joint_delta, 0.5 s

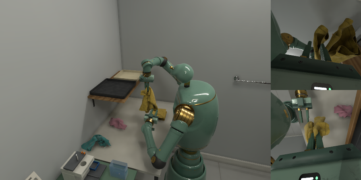R joints 133 26 -91 103 -97 119 -57, 392 -77 412, 0 0 -100, 100 10 0, 5. L joints 30 34 -58 118 144 -35 -84, 319 -59 222, -7 -98 21, 100 -7 0, 30. Torso joints 307. Base. Camera 60 1138 1010, 30 -85 -43, -95 -32 -3

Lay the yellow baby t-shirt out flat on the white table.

R500500500500500500498495 L527463466493452544520500 B500500500
